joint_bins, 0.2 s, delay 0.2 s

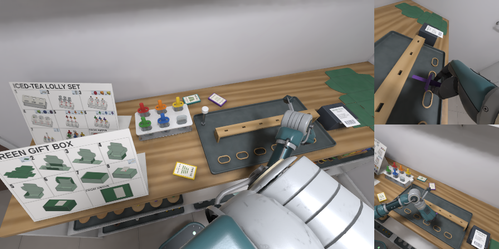R joints -3 8 68 109 -17 -84 56, 165 -628 974, 19 -12 -97, -53 -85 0, 4, tips 15 33 124, 15 60 126, 7 45 63, -10 43 56, -22 42 51. Torso joints 878. Base. Head -34 54. Camera 111 -46 1589, 48 -33 -81, -57 -82 0

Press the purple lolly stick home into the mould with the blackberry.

128 129 128 128 127 127 128 0 128 128 128 128 128 128 128 128 128 128 128 128 128 128 128 128 128 128 128 128 128
